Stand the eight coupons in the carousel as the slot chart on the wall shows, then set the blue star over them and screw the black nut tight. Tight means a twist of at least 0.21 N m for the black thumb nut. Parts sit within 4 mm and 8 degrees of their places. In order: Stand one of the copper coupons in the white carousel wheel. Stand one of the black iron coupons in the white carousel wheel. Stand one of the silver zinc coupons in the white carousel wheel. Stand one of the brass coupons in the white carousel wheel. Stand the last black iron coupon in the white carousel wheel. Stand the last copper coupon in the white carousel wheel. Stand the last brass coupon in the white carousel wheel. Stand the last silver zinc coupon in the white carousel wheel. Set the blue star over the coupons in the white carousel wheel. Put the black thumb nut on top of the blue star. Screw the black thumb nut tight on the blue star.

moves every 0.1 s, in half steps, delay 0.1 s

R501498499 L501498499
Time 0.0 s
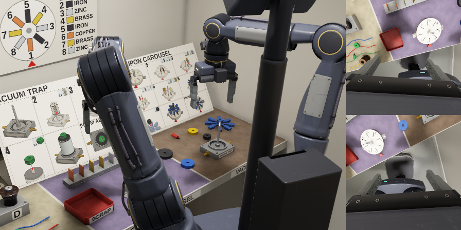C526 R538651582500600500592500540110e606587543 L465662557500600500591500540110e474589480

B501497505
B505490518
B509481535
B514472550
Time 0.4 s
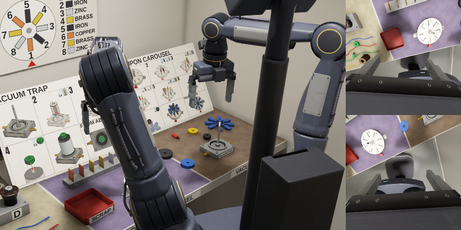C526 R536651583500600500590500543110e606587546 L464662555500600500590500543110e475589480

B518465562
B520462568
B520462570
B519464567
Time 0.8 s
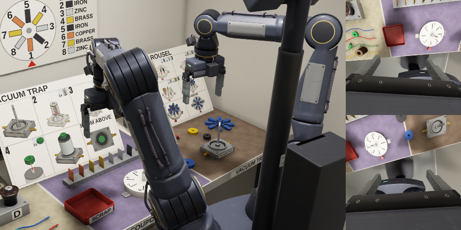C526 R530651592500600500581500558110e605587565 L464662552500600500581500559110e486589479

B516469557
B512475544
B507485527
hold
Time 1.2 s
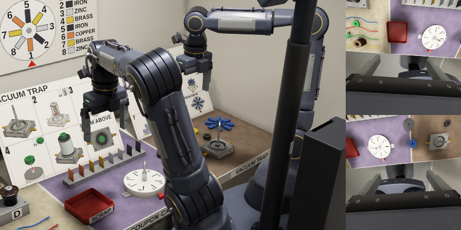C526 R523651598500600500571500570110e601587584 L464662548500600499571500570110e498589479

hold
hold
R501500499
hold
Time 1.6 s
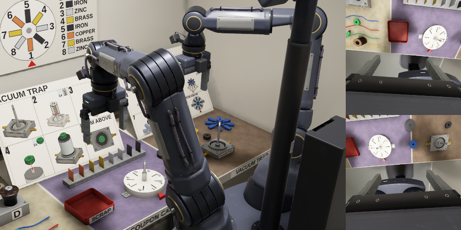C526 R523651598500600500571500571110e600587586 L464662547500600500571500571110e500589479

hold
hold
R510504520500500500460 L494514511500500500460
R520508547500500500460 L483534529500500500460
R531514577500500500460 L470556548500500500460
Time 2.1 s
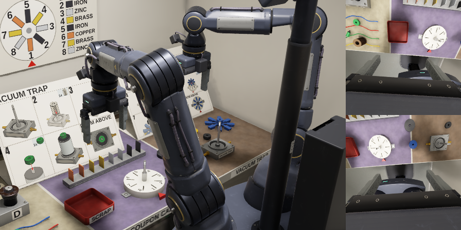C526 R523652599500600500571500571110e600587586 L463663548500600500571500571110e499589481

R534516593500500500460 L465568557
R539518604500500500460 L461576564501500501460
R540518606501500501471 L459578566501500501460
R542518604 L459576566501500501460
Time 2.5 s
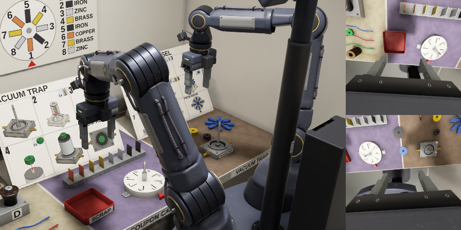C526 R529655617500600499571500571070e602588588 L456676560500600499571500571073e490591495

R542520604 L459576566501500501461
R541520603 L459576566
R540520606 L458580567
R539518604 L459578566
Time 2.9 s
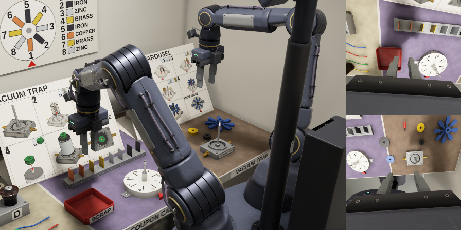C526 R538659639500600499571501571050e600589592 L447693574500600499571500571020e480599512

R539518604 L462572560
R539518602 L472558546
R541520603 L480544531
R539518602 L491522514
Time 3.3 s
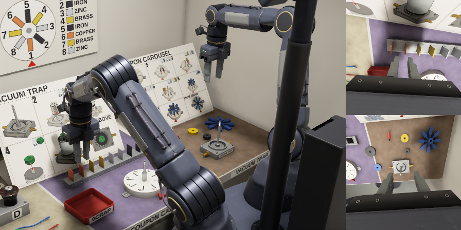C526 R546664662500600499571501571050e594593601 L440708586500600499571501571020e473611526

R541518603
R539520604 L500498500
R538520600
R531514580
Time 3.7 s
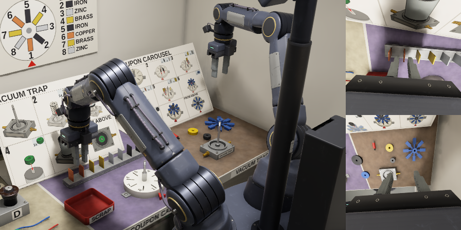C526 R554668684500600500571501571050e587601613 L438711588500600499571500571020e472614528

R522510555
R511504528
hold
hold
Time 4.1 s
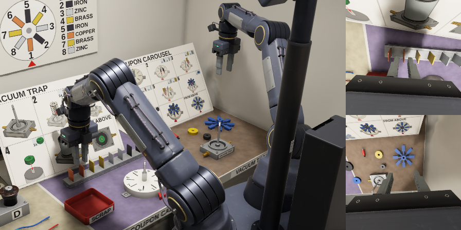C526 R558671697500600499571501571050e585610623 L438711588500600500571500571020e472614528

hold
hold
hold
R500496497 L502498496
R499494496
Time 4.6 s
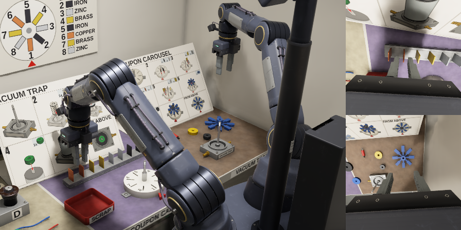C526 R558670697500600500571500571050e585609623 L438711588500600500571500571020e472614528

hold
hold
hold
L501512499
L503526500
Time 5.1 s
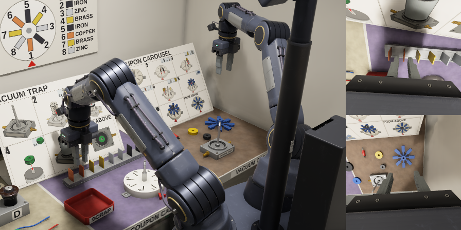C526 R558670697500600500571500571050e584609622 L438711588500600500571500571020e472613528

L501536499
L501534499
L500522497
hold
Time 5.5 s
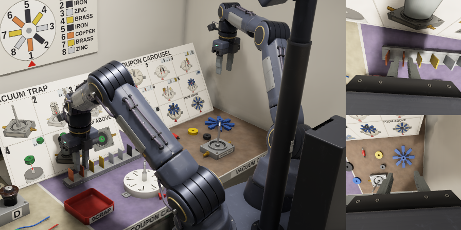C526 R558670697500600500571500571050e584609622 L439717588500600499571500571020e471616530

R502498496
L501498499500502500480
hold
hold
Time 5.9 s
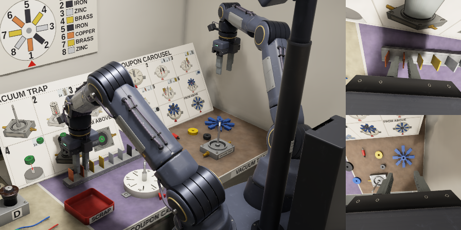C526 R558670697500600500571500571050e585609622 L439718588500600499571501570020e470616531

hold
hold
hold
hold
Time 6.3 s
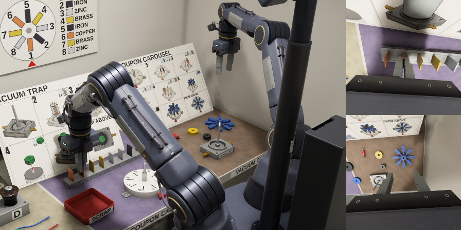C526 R558670697500600500571500571050e585609622 L439718588500600499571501570002e470617531

hold
L500476497
L500448497
L506416498
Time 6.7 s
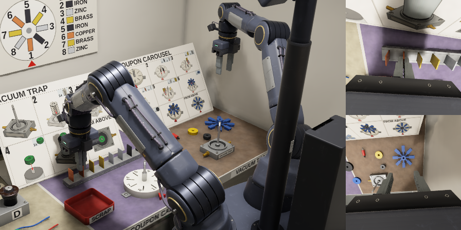C526 R558670697500600500571500571050e585609622 L439715588500600499571501570002e471616530

L514400495
L539406490
L565426483
L589460477
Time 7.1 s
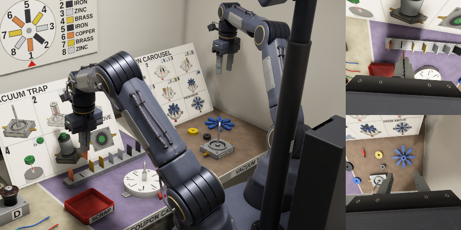C526 R558670697500600500571500571050e585609622 L444697587500600500571500570002e476607524

L604484472
L611498471
L611500471
L614500471
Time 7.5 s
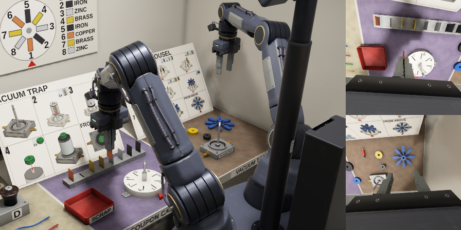C526 R558670697500600500571500571050e585609622 L465694582499600500571501570002e485598517

L612500470
L612504470
L605514474
L579548481
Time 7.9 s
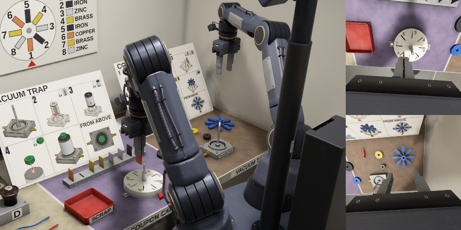C526 R558670697500600500571500571050e584609622 L488695577499600500571501570002e493593512

L549578486
L522582491
L507560496
L502532496501498499500
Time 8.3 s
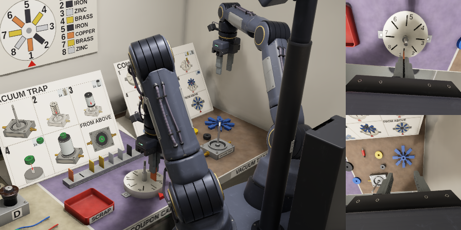C526 R558670697500600500571500571050e584609622 L497709575500600499571501570002e495594519

hold
hold
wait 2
L500502500
L500506500
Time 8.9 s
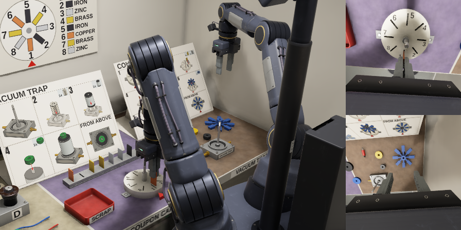C526 R558670697500600500571500571050e584609622 L497712575500600500571500571002e495595521

L501510499
L500510497
L500510497
L500508497
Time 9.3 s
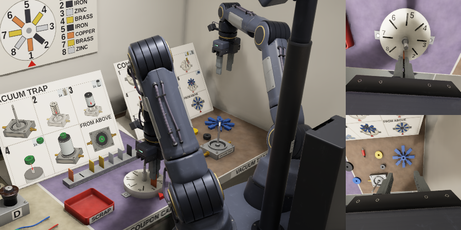C526 R558670697500600500571500571050e584609622 L498714575500600500571500571002e494596523

L500510497
L500510497
L500510497
L500508497
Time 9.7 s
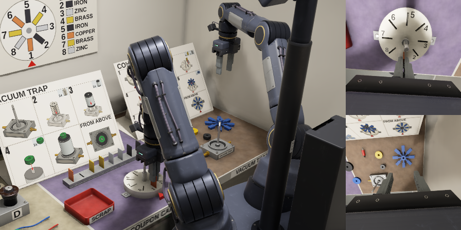C526 R558670697500600500571500571050e584609622 L497716575500600500571500571002e494597525

L500506497
L500502497500500500518
hold
hold
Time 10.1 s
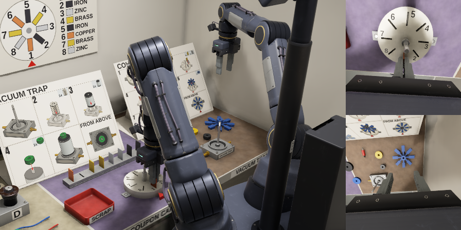C526 R558670697500600500571500571050e584609622 L498717575500600500571500571002e494597526

hold
hold
hold
hold
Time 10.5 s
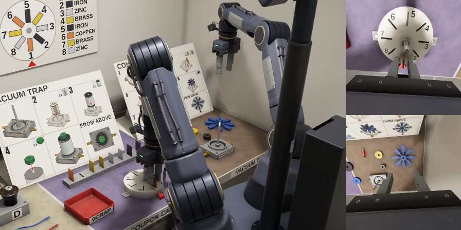C526 R558670697500600500571500571050e584609622 L498717575500600500571500571020e494597526

hold
L499478499
L499452501
L496426514
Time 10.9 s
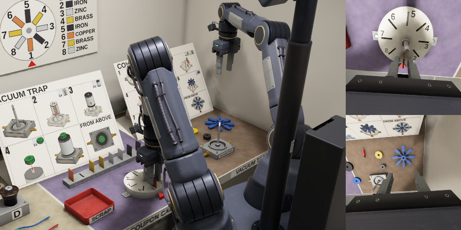C526 R558670697500600500571500571050e584609622 L497716575500600499571500571020e494597525

L493418531
L482442561
L474474588
L470496602e483542574
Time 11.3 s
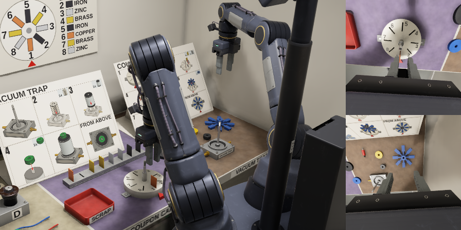C526 R558670696500600500571500571050e584609622 L496701582500600500571500571020e495594520

L468498606
L468500606
L470500602501502501500
L470500604
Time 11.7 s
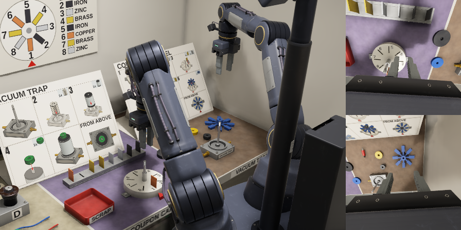C526 R558670697500600500571500571050e584609622 L489701604501600499571500571020e492604536

L471502600
L474524588
L477546574
L486554542
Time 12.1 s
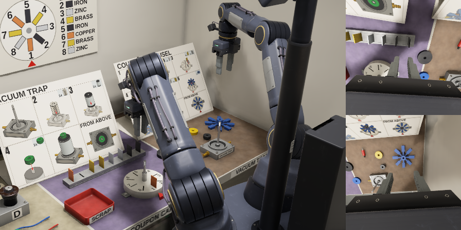C526 R558670697500600500571500571050e585609622 L483703625500600499571501570020e492618551

L495548515
L499528501
hold
hold
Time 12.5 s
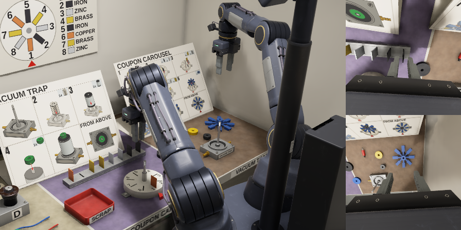C526 R558670697500600500571500571050e585609622 L481712631500600499571501570020e492627558

L499498496
L499502496
R500498497 L500512497
L500522497
L500526497
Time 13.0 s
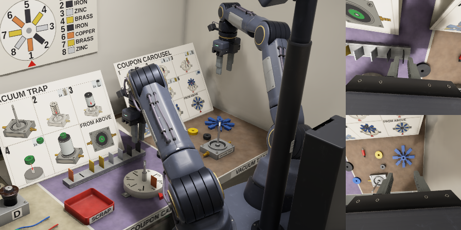C526 R558670697500600500571500571050e585609622 L481713631500600499571501570020e492627558

L500524497
L502514496
hold
hold
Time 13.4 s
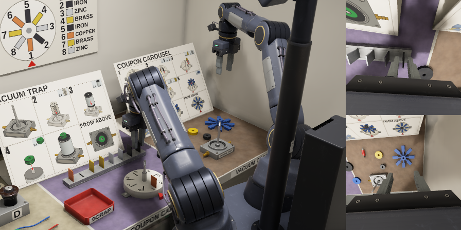C526 R558670697500600500571500571050e585609622 L481718630500600499571501570020e492629559

L500498497500500500480
hold
hold
hold
hold
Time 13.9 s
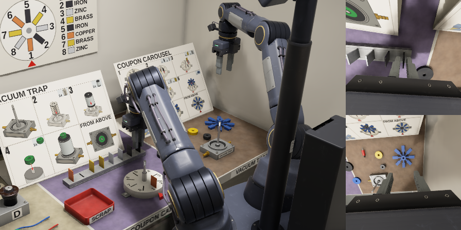C526 R558670697500600500571500571050e585609622 L481718630500600499571501570007e492629559

hold
hold
hold
L500472497
L502446493501496499500
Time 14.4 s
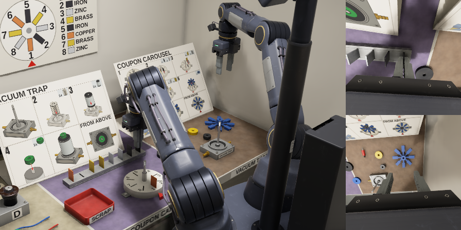C526 R558670697500600500571500571050e585609622 L481718630500600499571501570002e492629559

L508422476501482499500
L518420452500468500500
L530440425499460501500
L538468405500458500500
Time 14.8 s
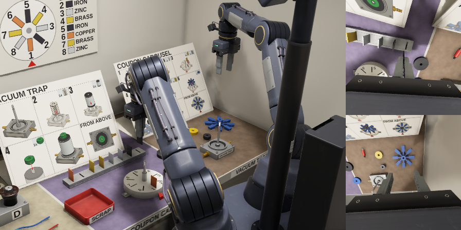C526 R558670697500600500571500571050e585609622 L484703624500600500560500580002e493619553

L542490393499458499500
L540496392499460499500
L542498393499460499500
L543502392500458500500e518452433
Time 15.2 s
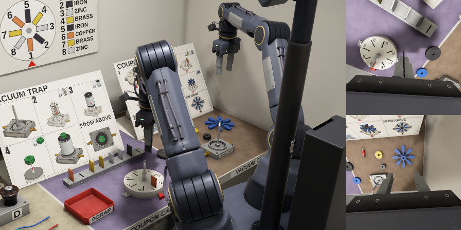C526 R558670697500600500571500571050e584609622 L492701603500600500534500594002e497603538

L540518398499458501500
L535536410499462499500
L522548443499472499500
L510548475500482500500
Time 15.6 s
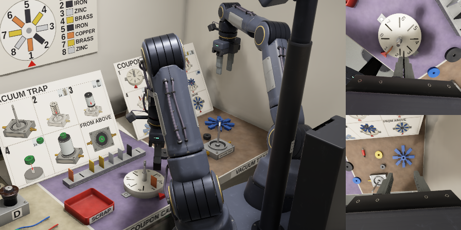C526 R558670697500600500571500571050e584609622 L500706584500600500506500600002e502595526

L502532493
hold
hold
L500498497
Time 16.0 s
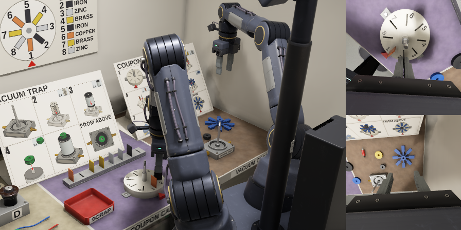C526 R558670697500600500571500571050e584609622 L501712583500600500500500600002e503596529

hold
L501502499
L500506500
L499508499
L500508497
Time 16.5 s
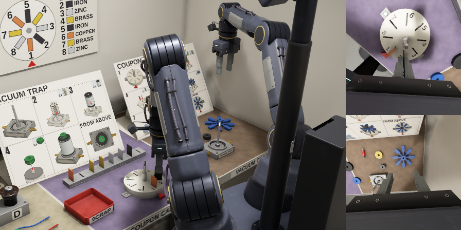C526 R558670697500600500571500571050e584609622 L501713583500600500501500600002e503596530

L500508497
L500508497
L500508497
L500508497
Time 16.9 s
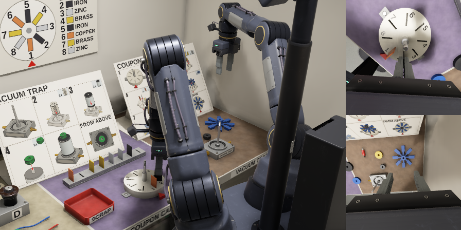C526 R558670697500600500571500571050e584609622 L501715583500600500501500600002e502597531

L500508497
L500508497
L500506497
L500504497500500500518
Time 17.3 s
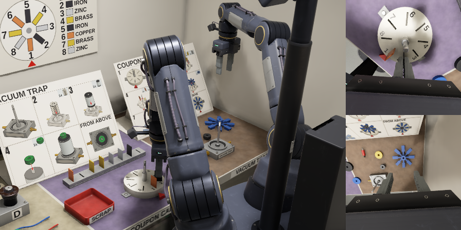C526 R558670697500600500571500571050e584609622 L501717583500600500501500600002e502598532

hold
hold
hold
hold
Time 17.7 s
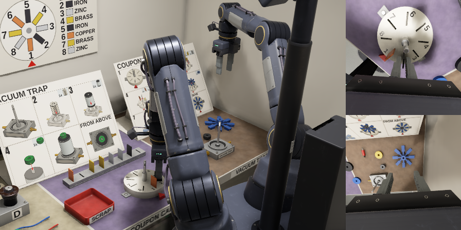C526 R558670697500600500571500571050e584609622 L501717583500600500501500600020e502598533

hold
hold
hold
hold
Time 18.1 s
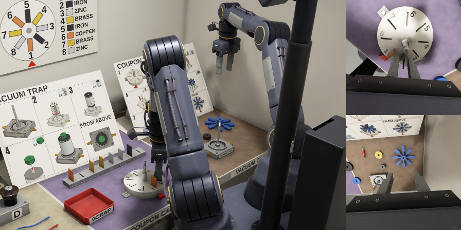C526 R558670697500600500571500571050e584609622 L501717583500600500501500600020e502598533

L499472499
L497446500500504500500
L487422512500516500500
L472418525500530500500
